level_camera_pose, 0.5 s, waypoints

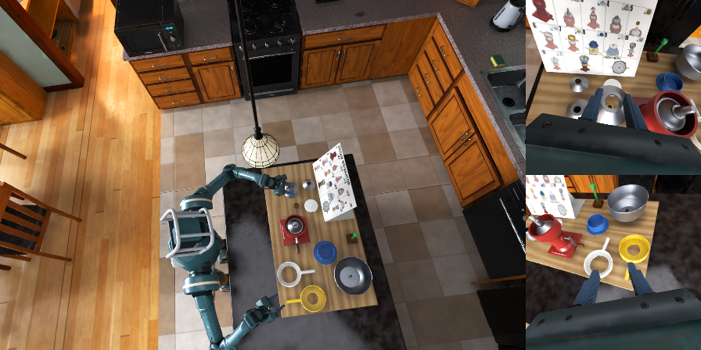R -30 1681 37, 59 71 39, 55 1 -84, 49. L 58 1708 649, 74 67 -4, -6 1 -100, 37. Base. Camera 2900, -6 91 40, 100 7 0
R492920259559571539555501416049 L514927412574567496494501400037 B500500500

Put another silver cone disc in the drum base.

L518923365573567485479500402000
